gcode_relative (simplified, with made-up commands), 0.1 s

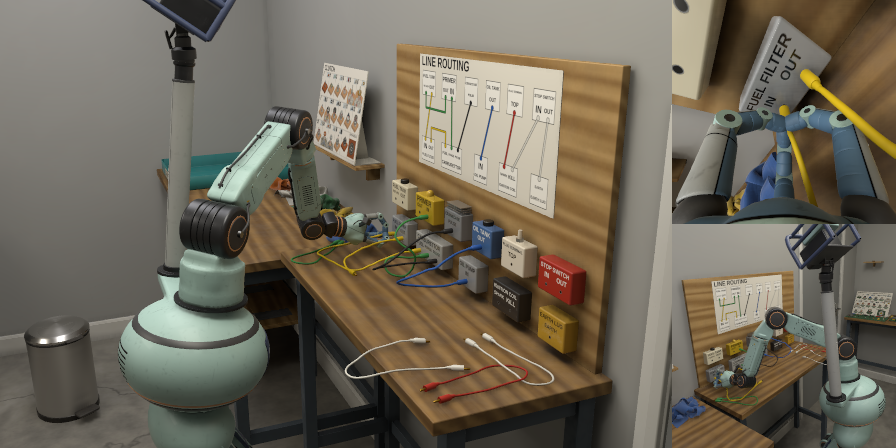R 558 364 49, 97 0 -24, -24 0 -97, 0, tips 0 -3 130, 6 4 129, -7 5 130. Base. Camera -289 -1509 714, 33 90 -29, 94 -35 -2

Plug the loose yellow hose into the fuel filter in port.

G91 G1 X0.8 Y-0.3 Z-0.5 A0.0 B0.0 C0.0 S8.4
M100 (thumb) 0.0 1.4 -0.9
